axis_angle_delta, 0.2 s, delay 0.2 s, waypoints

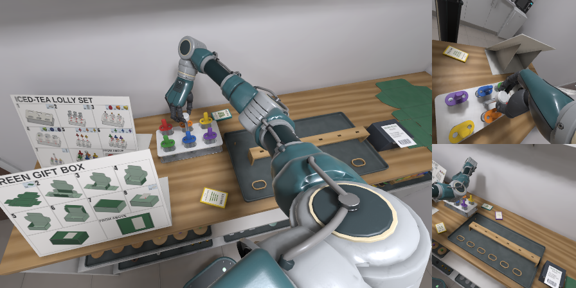R 588 -230 1071, 0 0 -100, -40 92 0, 25, tips 15 26 124, 24 64 126, 6 66 125, -10 40 64, -21 39 58. Base. Head -34 54. Camera 115 -45 1589, 48 -33 -82, -57 -82 0

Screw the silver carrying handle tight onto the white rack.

position: 0.0 0.0 0.0; rotation: -0.01 0.00 -1.00 29.1; gripper: 1.0; thumb: 0.1 1.3 -0.3; index: -0.1 -0.8 -0.2; middle: 0.0 -0.6 -0.2; ring: 0.0 0.0 -0.6; little: 0.0 0.0 -0.4
base: 0.0 0.0 0.0
